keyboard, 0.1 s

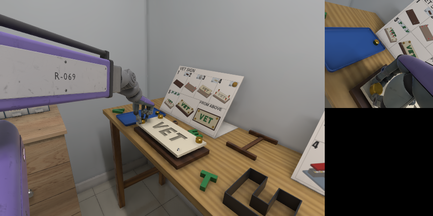R -87 326 696, -1 100 -1, 55 2 84, 16, tips 10 32 121, 25 61 123, 6 65 123, -8 28 68, -16 30 59. Base. Camera 391, 1 36 93, 100 -2 0

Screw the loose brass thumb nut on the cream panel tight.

> e5 x15 thumb -3 -11 6 index 1 5 2 middle 0 6 3 ring 0 0 2
